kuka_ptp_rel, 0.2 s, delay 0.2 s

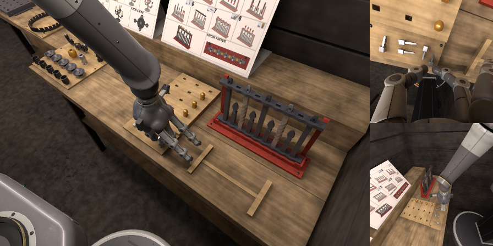R joints -27 39 -30 125 35 30 44, 481 -1 62, -1 -1 -100, 2 -100 1, 8, tips 0 -20 174, 30 121 160, 0 11 175, -30 122 160. Torso joints 834. Base. Camera 170 -303 668, 52 33 -79, 47 -88 -6

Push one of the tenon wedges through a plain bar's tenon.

PTP_REL {A1 1.53, A2 1.53, A3 1.61, A4 -0.48, A5 1.85, A6 -1.50, A7 -0.80}
GRIP(18.9)
SET_ring({ring_x 0.0, ring_y -0.7, ring_z 1.3})
